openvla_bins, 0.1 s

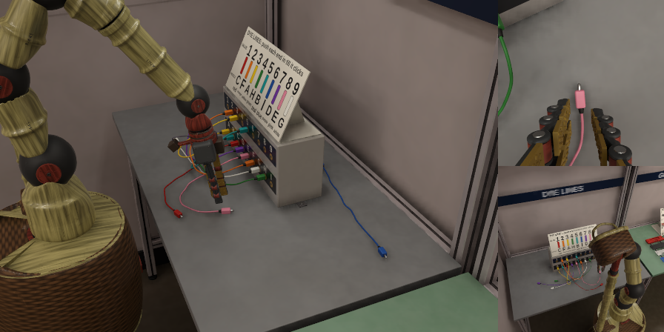R -84 73 1451, 19 84 51, 0 52 -85, 24. Base. Camera 1737, -3 -85 -52

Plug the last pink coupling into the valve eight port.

129 135 132 128 127 127 46 128 128 128
